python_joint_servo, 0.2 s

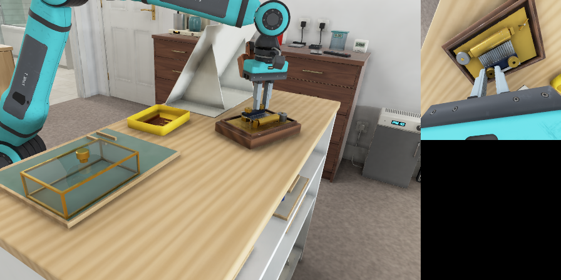R joints -18 21 80 0 79 -121, 827 244 73, 0 0 -100, -66 -75 0, 18. Camera 1044 -549 334, -38 82 -42, 90 44 5
arm.servo_j([-0.309, 0.365, 1.395, -0.003, 1.379, -2.112])
arm.gripper.move(0.018)

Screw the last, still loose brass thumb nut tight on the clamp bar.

arm.servo_j([-0.308, 0.365, 1.396, -0.001, 1.377, -1.470])
arm.gripper.move(0.012)
